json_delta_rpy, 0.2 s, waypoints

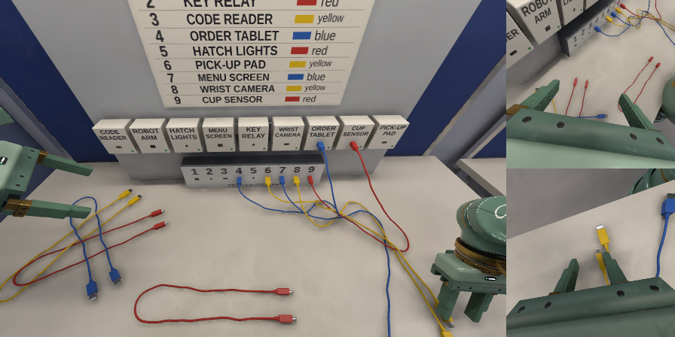R 220 -424 25, -49 6 -87, 12 99 0, 46. L 425 316 216, 29 -57 -77, -89 -45 0, 110. Base. Head -3 44. Camera 171 -4 502, 72 -4 -70, -5 -100 0

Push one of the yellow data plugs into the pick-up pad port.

{"right": {"position": {"x": -0.9, "y": -3.9, "z": 1.7}}, "left": {"position": {"x": -0.2, "y": 0.1, "z": 0.0}}, "base": {"forward": 0.1, "left": 0.0, "turn_left": 0.0}}
